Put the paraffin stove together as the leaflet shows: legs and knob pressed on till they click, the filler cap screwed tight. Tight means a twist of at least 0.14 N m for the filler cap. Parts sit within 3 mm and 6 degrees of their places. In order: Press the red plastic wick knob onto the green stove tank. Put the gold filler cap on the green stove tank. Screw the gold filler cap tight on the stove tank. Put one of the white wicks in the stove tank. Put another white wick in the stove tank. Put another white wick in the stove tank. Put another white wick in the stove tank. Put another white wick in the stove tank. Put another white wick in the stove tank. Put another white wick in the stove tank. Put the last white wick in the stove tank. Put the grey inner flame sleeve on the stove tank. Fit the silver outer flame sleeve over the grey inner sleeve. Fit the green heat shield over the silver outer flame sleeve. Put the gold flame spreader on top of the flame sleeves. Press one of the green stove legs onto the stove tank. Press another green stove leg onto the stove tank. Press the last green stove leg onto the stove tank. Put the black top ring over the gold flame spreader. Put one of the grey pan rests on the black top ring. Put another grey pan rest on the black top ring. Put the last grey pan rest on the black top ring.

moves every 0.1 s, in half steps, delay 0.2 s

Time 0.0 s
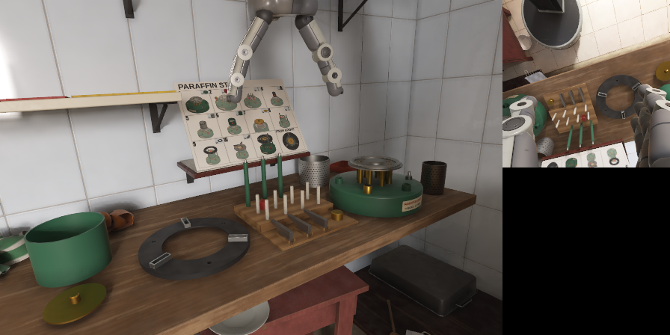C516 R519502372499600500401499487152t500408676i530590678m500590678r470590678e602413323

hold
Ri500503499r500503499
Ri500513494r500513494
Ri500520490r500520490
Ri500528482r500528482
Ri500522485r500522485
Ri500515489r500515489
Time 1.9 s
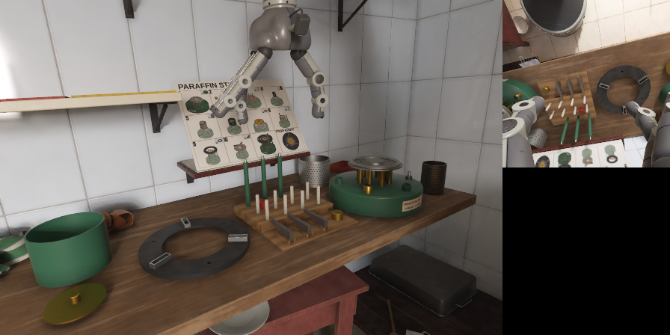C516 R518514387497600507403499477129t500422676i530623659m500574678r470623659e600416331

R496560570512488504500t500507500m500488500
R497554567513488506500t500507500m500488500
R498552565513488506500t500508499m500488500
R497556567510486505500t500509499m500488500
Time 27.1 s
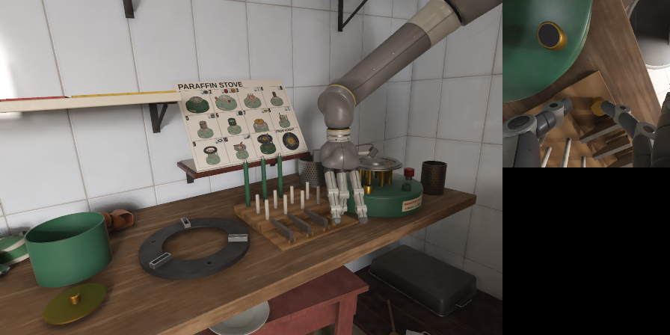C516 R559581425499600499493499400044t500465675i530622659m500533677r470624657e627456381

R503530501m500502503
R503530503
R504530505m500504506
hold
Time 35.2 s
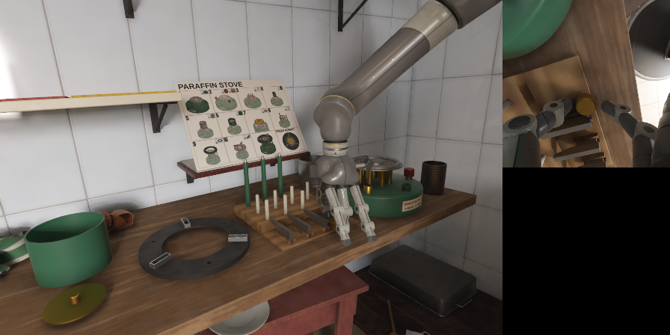C516 R553586412500600499514499401046t500464676i530623659m500534678r470624657e624455380

hold
R500498500
Rt500504500m500496500
R501498502t500512500m500488500
Rm500488500
Rt500502499m500496499
Rt500509497i500499501m500487495r500496504
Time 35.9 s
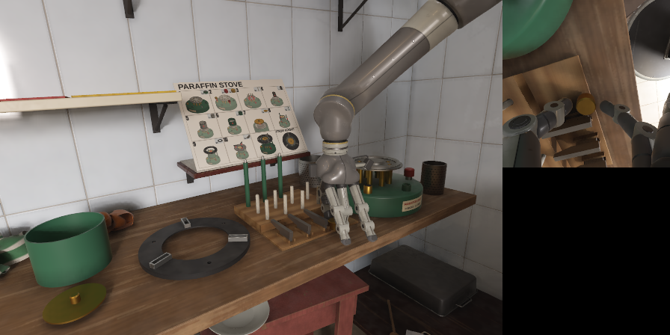C516 R553585412500600499514499401034t500470676i530623659m500528678r470624657e624455380

Rt500515494i500495504m500476490r500493506
Rt500521492i500492507m500469487r500493506
Rt500521492i500491507r500492506
Ri500492506r500492506
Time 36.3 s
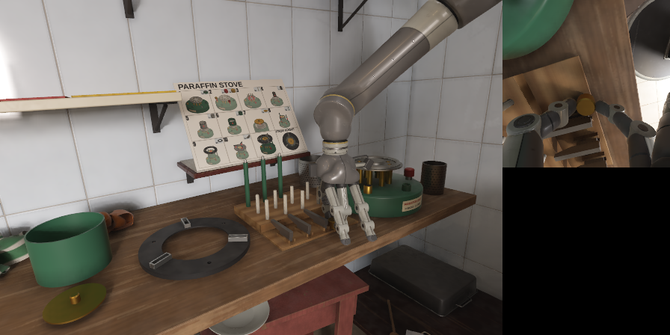C516 R553585412500600499514499401026t500474675i530620661m500523677r470620661e624455380

Ri500492506r500492506
Ri500492505r500492505
Rr500492505
Ri500498501r500492505
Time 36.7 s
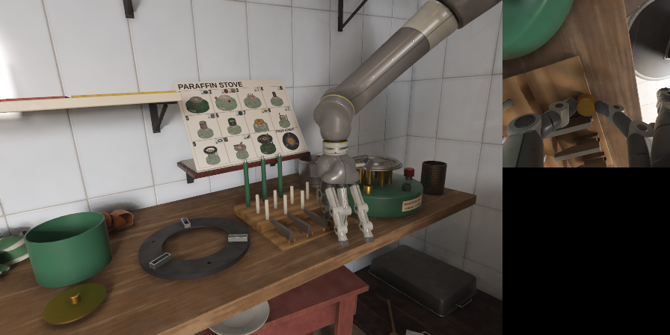C516 R553585412500600499514499401025t500474675i530612668m500522677r470612667e624455380

Ri500496502r500492505
R500496500i500495503r500493504
R500492500
R499486498
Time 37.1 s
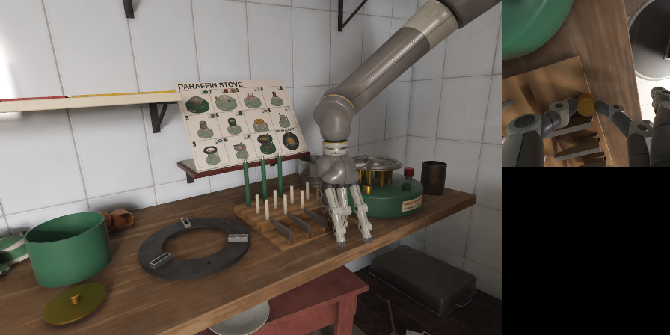C516 R553585412500600499514499401025t500474675i530605672m500522677r470602674e624455380

R499480498
R500472500500502500500
R501466502500506500500
R503460501500512500500
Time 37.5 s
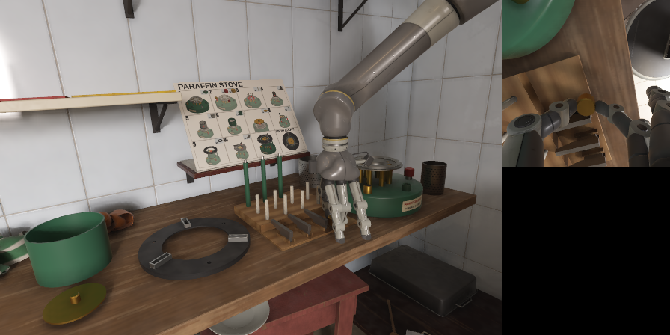C516 R553582412500600499514499401025t500474675i530601674m500522677r470599675e625452378

R505454502500518500500
R508446504500524500500
R508440505500532500500
R509442507500536500500
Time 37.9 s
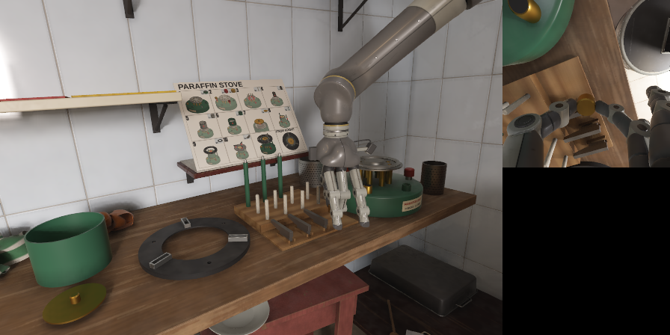C516 R554574412499600500505500400025t500474675i530601674m500522677r470599675e626448375

R509450507500534500500
R509464507499532498500
R514476508499532498500e507490491
R517488511500534500500
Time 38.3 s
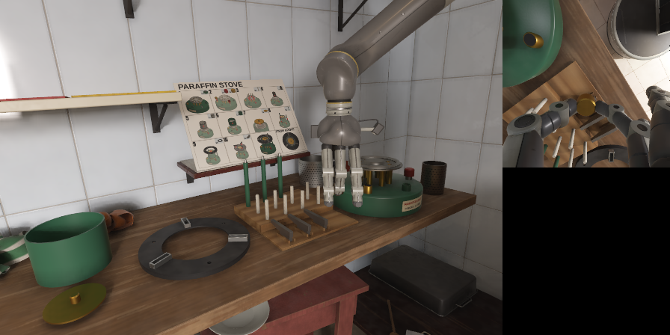C516 R556560414499600500477500403025t500474675i530601674m500522677r470599675e627439368

R520494514500536500500
R518496513500536500500
R515496512500534500500
R517496511500534500500
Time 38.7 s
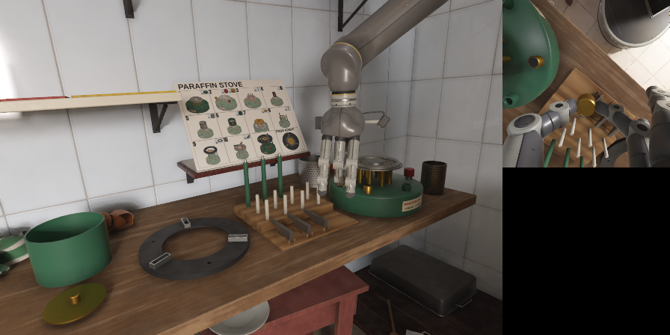C516 R559558416500600500455500411025t500474675i530601674m500522677r470599675e629438367

R517496511500532500500
R517496511500532500500
R517494511500534500500
R517494511500534500500
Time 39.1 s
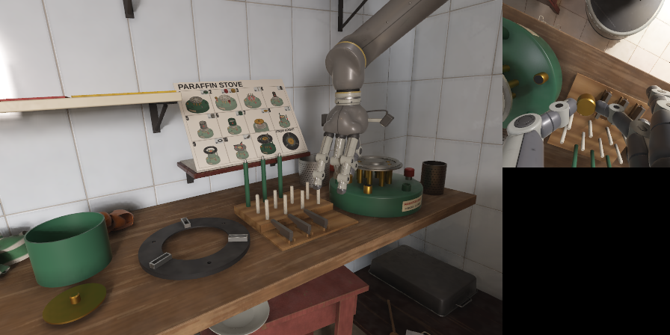C516 R563557419500600500431500428025t500474675i530601674m500522677r470599675e629436365

R516496509500534500500
R516496509500534500500
R519494510500534500500
R519492510500534500500
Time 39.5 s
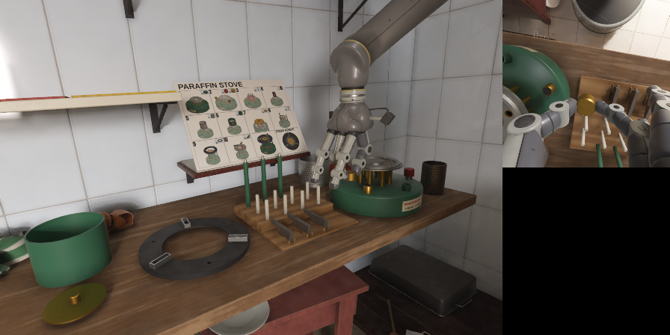C516 R566556420500600500416500446025t500474675i530601674m500522677r470599675e629435364

R519494510500536500500
R518496513500534500500
R516498513500532500500
R518500515500534500500
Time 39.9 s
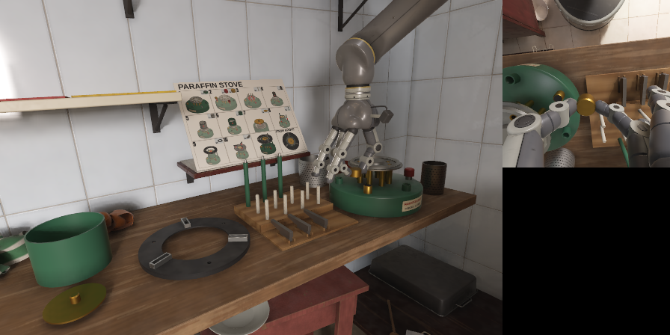C516 R571555423500600501403500474025t500474675i530601674m500522677r470599675e629434362

R523502515500534500500
R523500517500534500500
R524500519500534500500e506504504
R522502520500534500500
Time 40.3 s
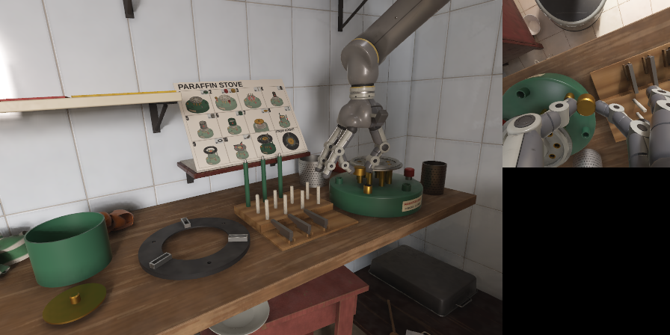C516 R574555426500600501400500496025t500474675i530601674m500522677r470599675e629433362

R523506517500532500500
R521508516500528500500
R516508515500524500500
R512510510500518500500
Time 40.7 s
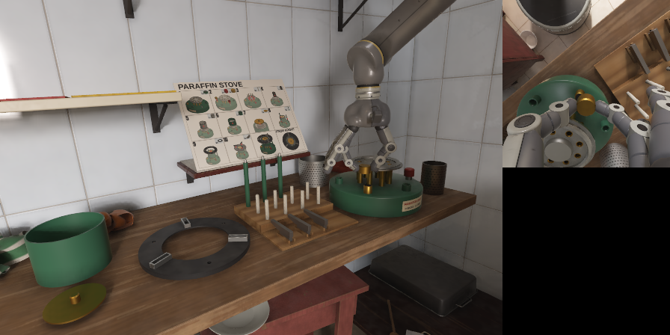C516 R580556430500600500403500525025t500474675i530601674m500522677r470599675e630434363

R508512505500510500500
R503510501502504499500
R500508500
hold
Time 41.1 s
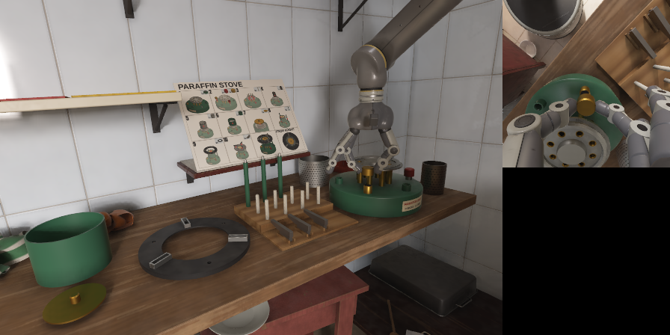C516 R583558433500600500407500536025t500474675i530601674m500522677r470599675e630436364

R502500499
hold
hold
hold
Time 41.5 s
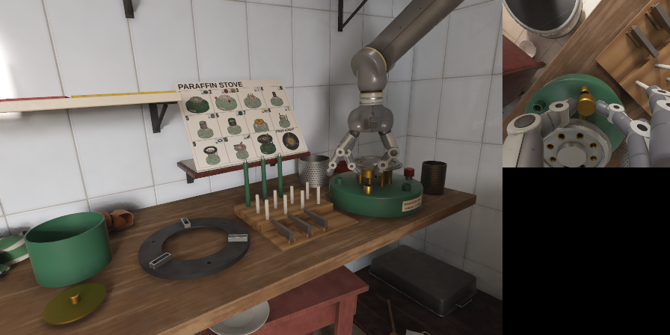C516 R583559432500600501407500536025t500474675i530601674m500522677r470599675e630436364

R499504498
R501508497
R501510497
R500510500
R499510498
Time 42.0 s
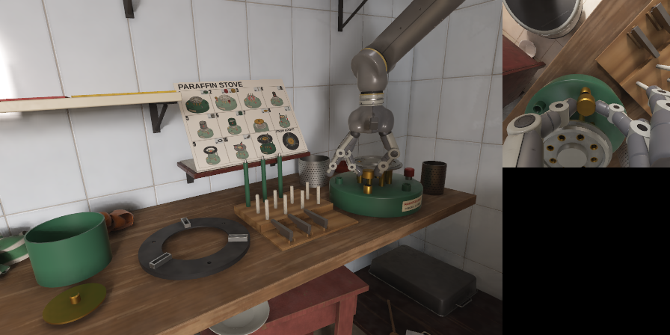C516 R583560432500600501407500536025t500474675i530601674m500522677r470599675e630436365

R499510498
R499512498
R500512500
R502510499
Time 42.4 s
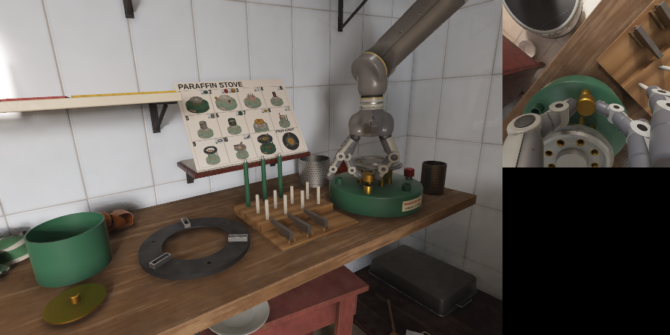C516 R583562432500600501407500536025t500474675i530601674m500522677r470599675e629437366

R502508499
R502506499
R500506500
R500506500
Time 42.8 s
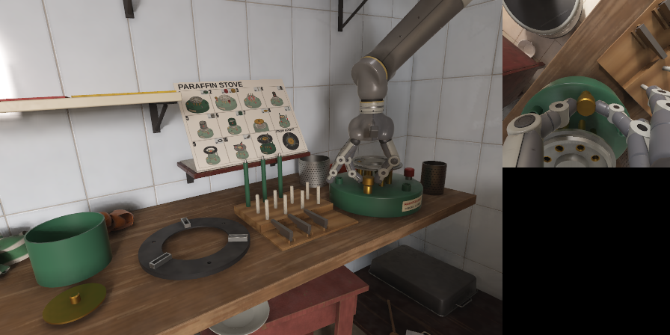C516 R583565432500600501407500536025t500474675i530601674m500522677r470599675e629438367

R500506500
R500504500
R500506500
R502506499
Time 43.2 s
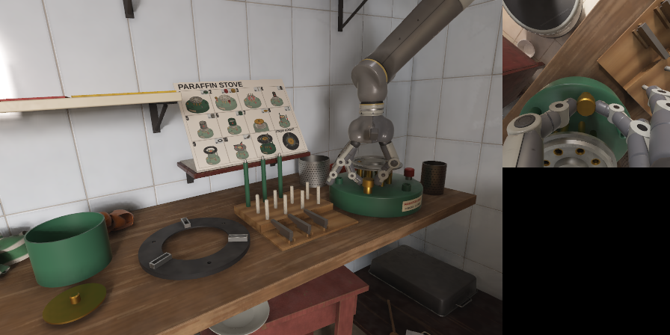C516 R583566432500600501407500536025t500474675i530601674m500522677r470599675e629438367

R502508499
R500508500498502501500
R500508500
R500500500500500500500
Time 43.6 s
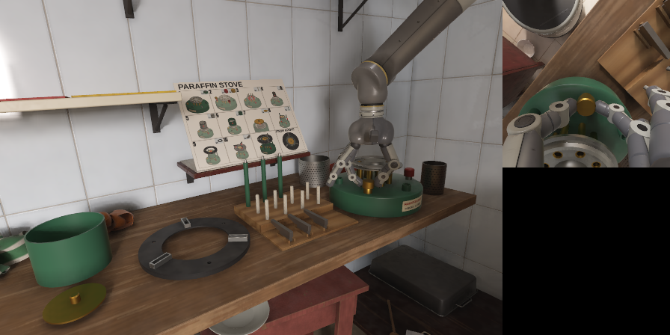C516 R583567432500600501407500536025t500475675i530601674m500523677r470599675e629439368

R499498498
R499500498
hold
hold
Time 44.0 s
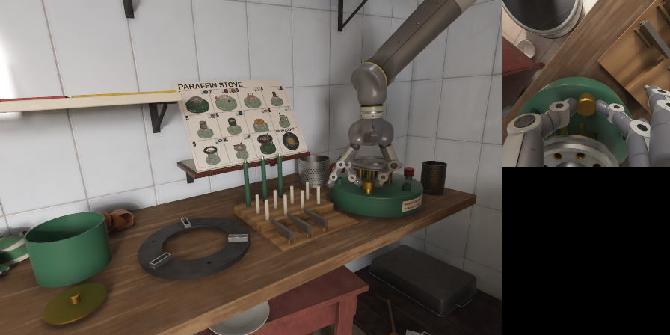C516 R583567432500600501407500537025t500475674i530601674m500523677r470599675e629439368

hold
Rt500518494i500499500r500499500
Rt500515495m500476490
Rt500513496i500499500m500479492r500499500
Rt500511497i500497501m500481494r500497501
Rt500510497m500483494
Ri500496501m500484494
Rt500509498i500497501m500485495
hold
Rm500486495
hold
hold
Rt500508497
hold
Rm500486496
Rt500508498
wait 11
R499502498500504500500
R499502498500516500500
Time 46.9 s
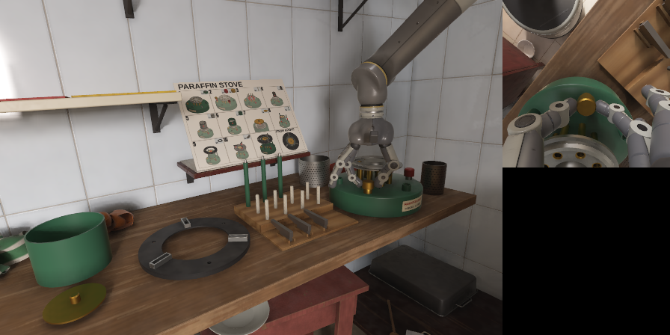C516 R583567432500600501407500537026t500474675i530594676m500524678r470595676e629439368

R499500498500526500500
R499500498500530500500
R499502498500532500500
R499502498500532500500
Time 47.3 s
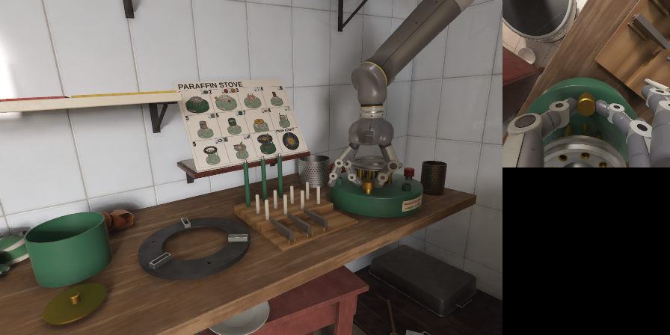C516 R583567432500600501414500552026t500474675i530594676m500524678r470595676e628438367

R499500498500530500500
R499500498500530500500
R499502498500530500500
R499502498500530500500
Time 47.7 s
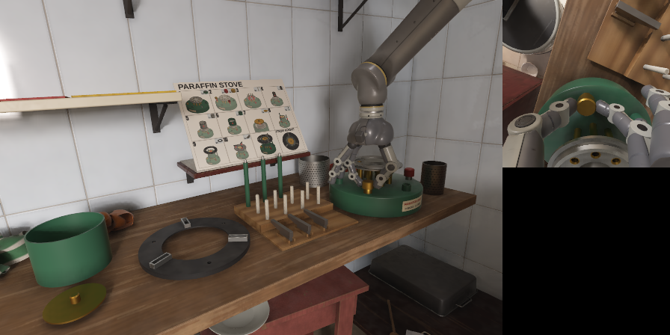C516 R583567432501600501429500570026t500474675i530594676m500524678r470595676e626438367

R499502498500530500500
R499502498500532500500
R502500499500492500500
hold
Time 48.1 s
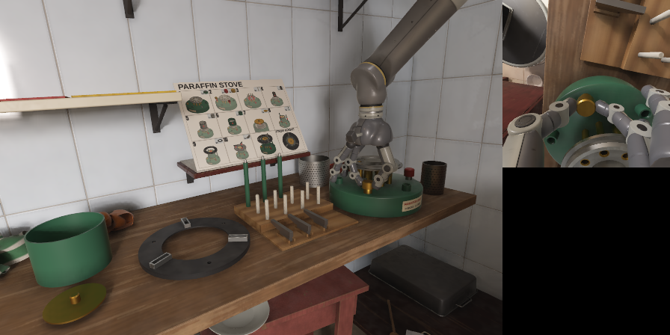C516 R582567432501600501445500583026t500473676i530594676m500523678r470600673e623437366

hold
hold
hold
R500500500500500500500t500505498m500492497
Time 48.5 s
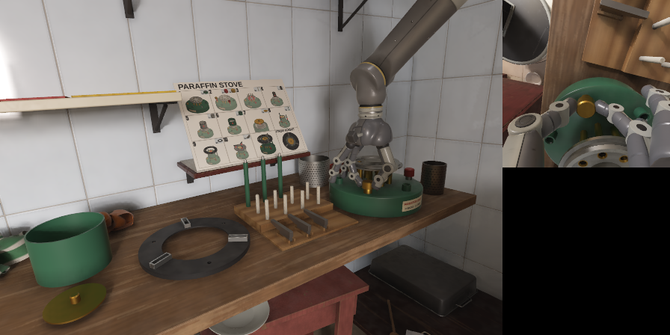C516 R582567431501600501438500578026t500474676i530594676m500523678r470595676e624437366

Rt500501500m500499500r500501500
Rt500499500m500501500r500501500
Rt500497500m500502500r500500499
Rt500496500m500503500r500499500
Rt500495500i500506497m500505500r500505497
Rt500497500i500517491r500515492
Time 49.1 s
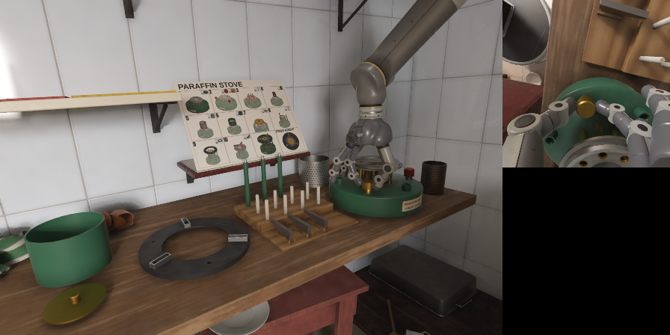C516 R582567431501600501438500578030t500472676i530594676m500525678r470595676e624437366

Rt500498500i500520489r500517491
Ri500519488r500516490
Ri500514489r500514490
Ri500510492r500512491
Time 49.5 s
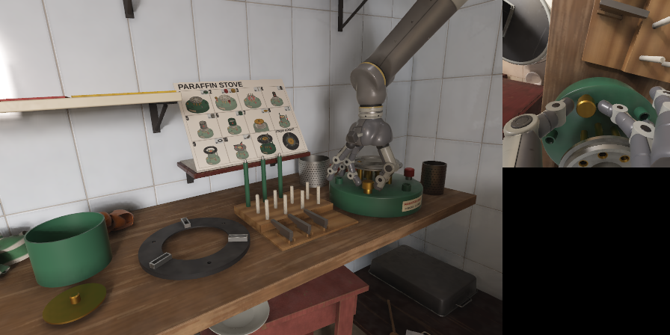C516 R582567431501600501438500578038t500468676i530608669m500530678r470607670e624437366

Rr500509493
Ri500504497r500505496
hold
hold
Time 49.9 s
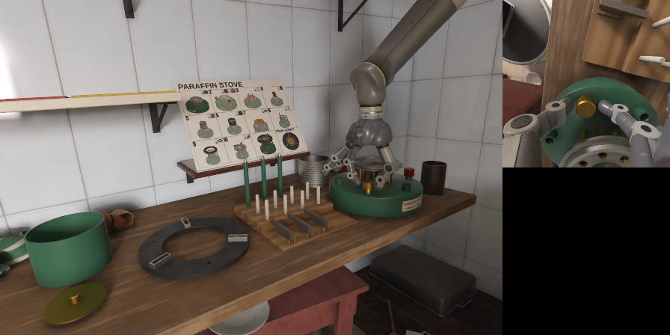C516 R582567431501600501438500578039t500468676i530623658m500530678r470622659e624437366

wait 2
R502500499500492500500
R503500501500474500500
R503500501500460500500
R501500502500456500500
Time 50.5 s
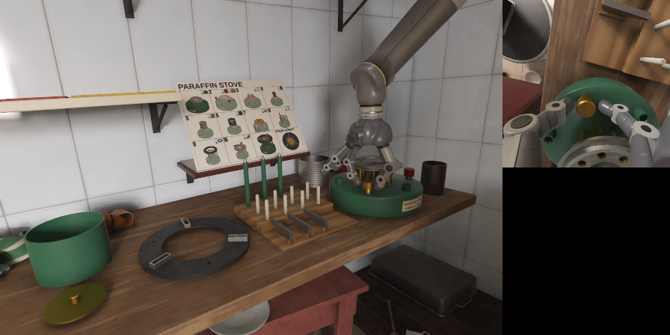C516 R582567432501600501431500572039t500468676i530625657m500530678r470624657e625437367

R501500502500454500500
R501500502500454500500
R503500501500456500500
R502498499500456500500
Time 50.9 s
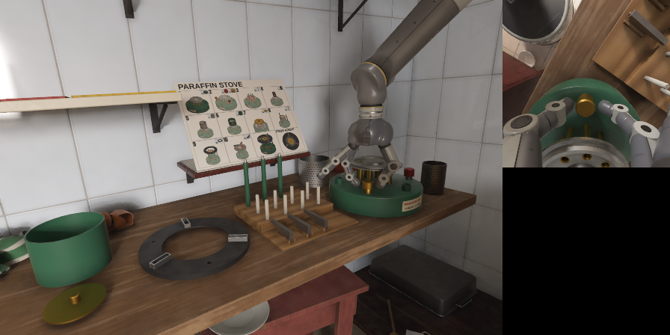C516 R583568432500600501412500548039t500468676i530625657m500530678r470624657e627438367

R500500500500456500500
R500500500500454500500
R500500500500456500500
R502500499500456500500
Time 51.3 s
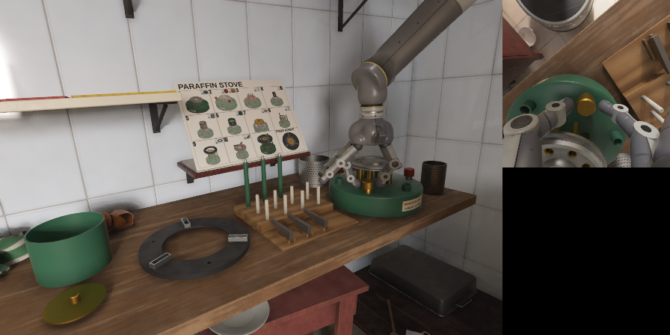C516 R583567432500600501401500515039t500468676i530625657m500530678r470624657e629439368

R500500500500462500500
R500500500500480500500
hold
R499500503500502500500
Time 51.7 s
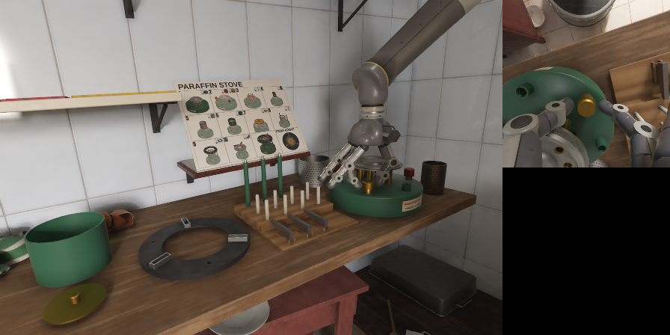C516 R583567431500600501401500484039t500468676i530625657m500530678r470624657e632440368

hold
hold
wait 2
R501500502500516500500
R501500502500532500500
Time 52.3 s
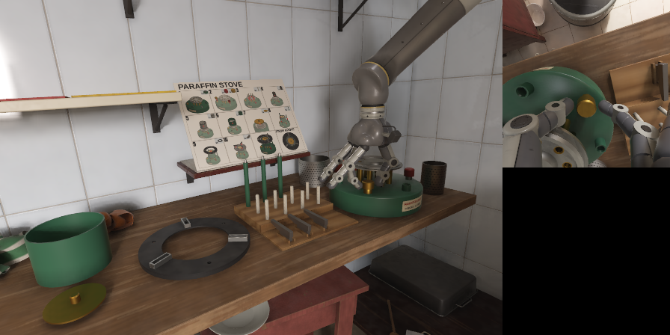C516 R583567432500600501401500485039t500468676i530625657m500530678r470624657e632440368

R498500501498538501500
R499500498500538500500
R500500500500538500500
R500500500500536500500
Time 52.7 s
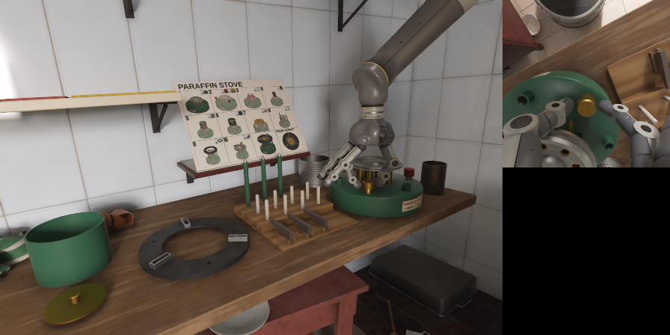C516 R583568432500600501400500505039t500468676i530625657m500530678r470624657e630439368

R502500499500522500500
hold
hold
hold
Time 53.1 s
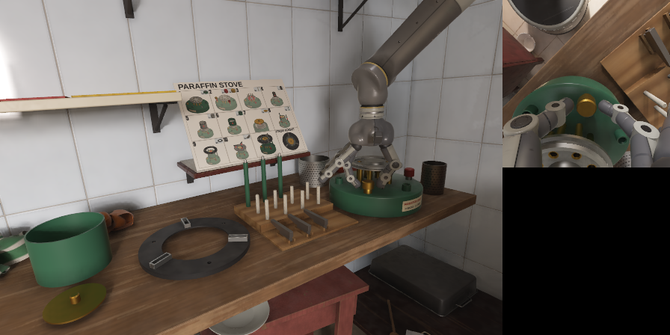C516 R583568432500600501404500529039t500468676i530625657m500530678r470624657e628438367

Rt500504500m500496500
Rt500505500m500495500
Rt500505500m500495500
Rt500505500m500495500
Rt500505500m500499500
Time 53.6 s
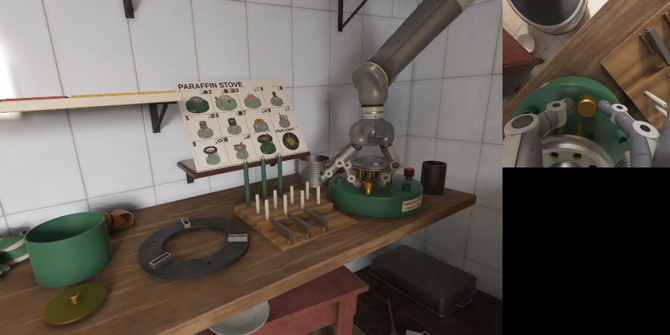C516 R583568432500600501404500528034t500470676i530625657m500527678r470624657e628438367

Rt500505500
Rt500502499i500499501m500495498
Rt500505498i500496503m500489497r500495504
Rt500508497i500493506m500483495r500493506
Ri500493506m500484495r500493506
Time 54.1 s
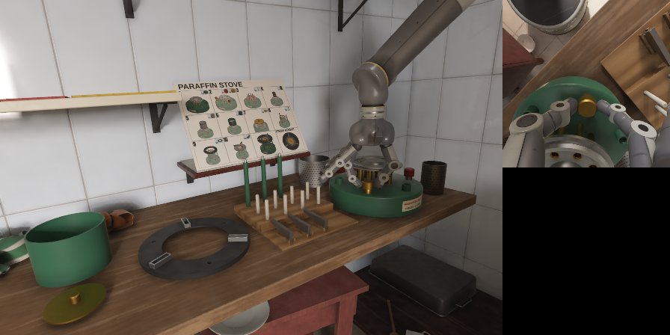C516 R583568432500600501404500528028t500474676i530624658m500525678r470623658e628438367

Rt500509497i500492506m500484495r500492506
Ri500492506r500492506
Ri500492506r500492506
Ri500492505r500492505
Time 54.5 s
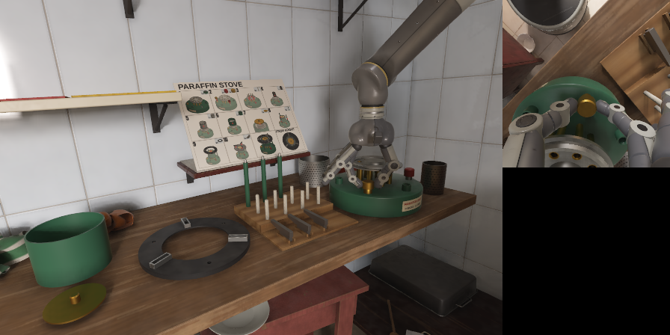C516 R583568432500600501404500528026t500475676i530615665m500524678r470615665e628438367

Ri500492505r500492505
hold
Ri500493504r500493504
hold
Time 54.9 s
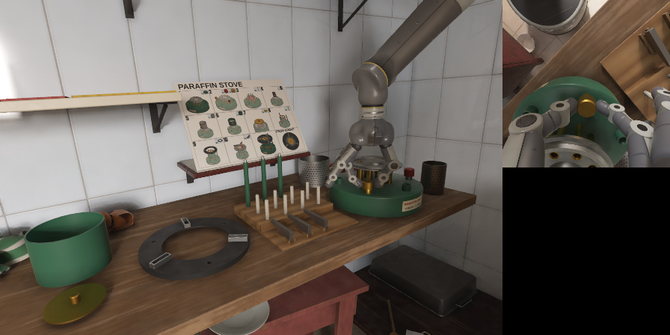C516 R583568432500600501404500528026t500475676i530606671m500524678r470606671e628438367

hold
Ri500497501r500497501
hold
Ri500497501r500497501
Ri500496502r500496501
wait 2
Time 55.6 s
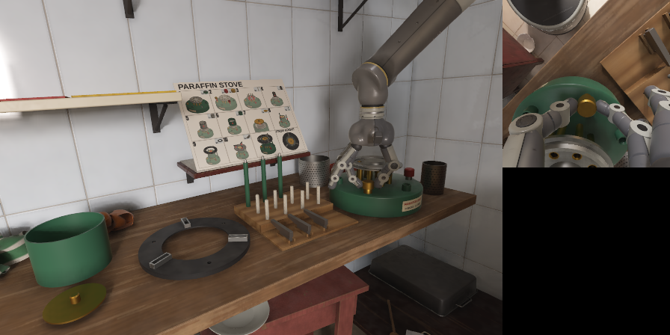C516 R583568432500600501404500528026t500475676i530596676m500524678r470595676e628438367

hold
R500498500500504500500
R500498500500514500500
R500500500500520500500
R500498500500520500500
R500498500500520500500
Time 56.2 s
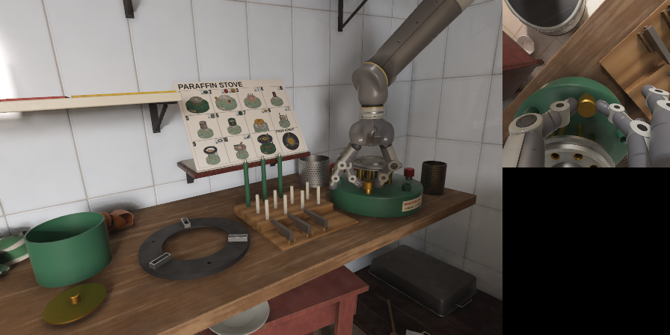C516 R583568432500600501406500533026t500475676i530595677m500524678r470594676e628438367

R500500500500522500500
R500498500500522500500
R500498500500520500500
R500500500500520500500
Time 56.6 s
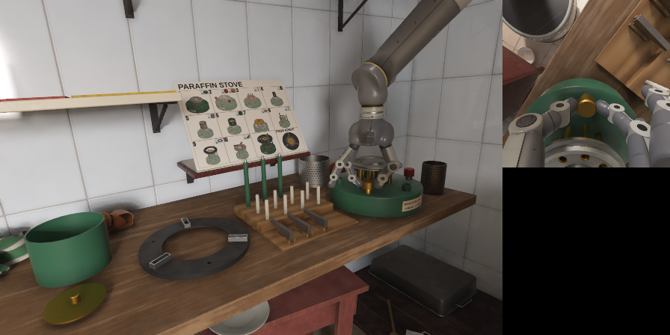C516 R583568432500600501413500550026t500475676i530595677m500524678r470594676e626437367

R500500500500522500500
R500498500500522500500
R500498500500520500500
R500500500500520500500
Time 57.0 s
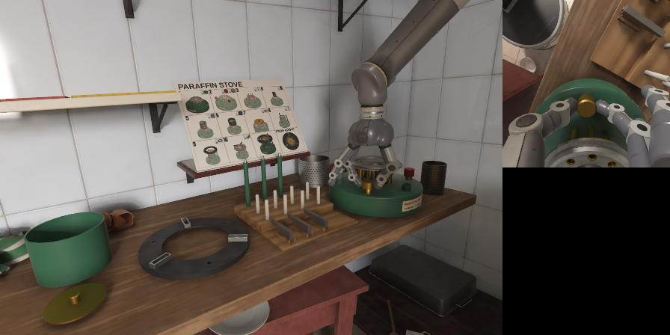C516 R583568432500600501421500562026t500475676i530595677m500524678r470594676e625437366

R500500500500522500500
R500498500500522500500
R500498500500520500500
R500500500500520500500
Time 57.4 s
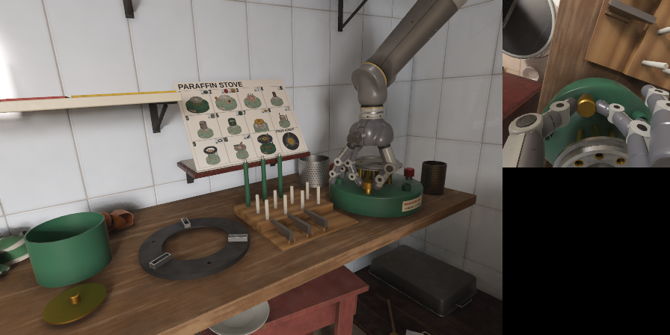C516 R583568432500600501434499575026t500475676i530595677m500524678r470595676e623436366

R500500500500522500500
R500500500500498500500
R502500499
hold
